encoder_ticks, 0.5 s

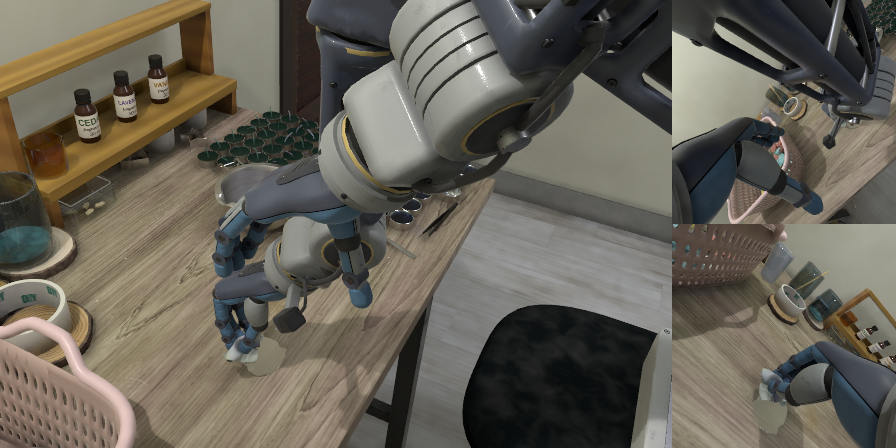R joints -10 56 -15 119 157 35 -148, 695 -119 49, 0 10 -99, 100 0 0, 0, tips 13 34 104, 18 46 106, 3 45 105, -10 40 102. L joints -56 12 -30 138 83 -11 -57, 569 -24 275, 0 0 -100, -100 0 0, 81, tips 13 10 103, 18 -89 104, 3 -89 105, -11 -90 102. Torso joints 580. Camera 394 295 584, 34 -73 -59, -89 -45 5
1930,2684,1881,3403,3832,2447,363,0,13,34,104,18,46,106,3,45,105,-10,40,102,1405,2183,1710,3620,2990,1920,1401,81,13,10,103,18,-89,104,3,-89,105,-11,-90,102,580

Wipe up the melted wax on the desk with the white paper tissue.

1924,2707,1860,3396,3814,2466,387,0,14,44,100,17,38,103,3,42,104,-10,40,102,1405,2183,1710,3620,2990,1920,1400,81,13,10,103,18,-89,104,3,-89,105,-11,-90,102,580
